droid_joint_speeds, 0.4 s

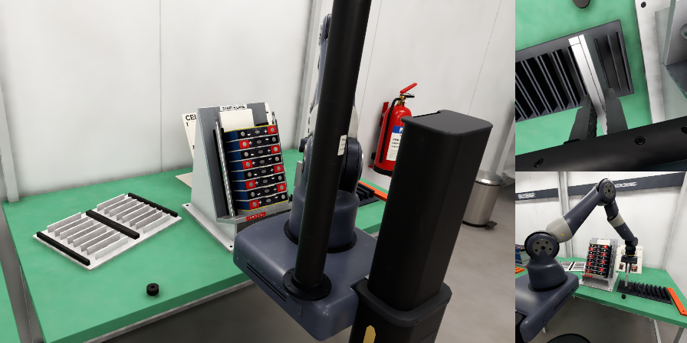R joints 43 56 76 1 48 137, 440 -351 145, 1 0 -100, 1 100 0, 13. Torso joints 589. Base. Camera -484 636 704, 71 -58 -40, -60 -80 8

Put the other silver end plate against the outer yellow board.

[0.00, -0.36, 0.22, 0.27, -0.12, -0.64, 1.00, 0.000, 0.000, 0.000, 0.000]
